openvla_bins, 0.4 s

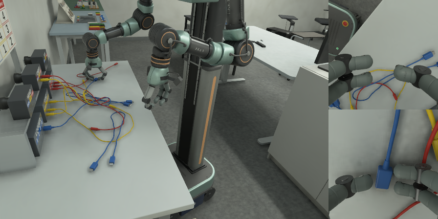R -396 -172 1324, -7 77 63, -100 -7 -3, 23, tips 0 -21 129, 12 20 131, -12 20 131. L -32 -12 786, -12 86 50, -54 36 -76, 24, tips 0 21 129, 12 -20 131, -12 -20 130. Base. Camera 580, 5 -85 -53

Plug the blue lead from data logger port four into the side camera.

129 130 127 136 125 133 47 128 128 128 128 128 128 128 128 128 128 128 128 128 128 128 48 128 128 128 128 128 128 128 128 128 128 128 128
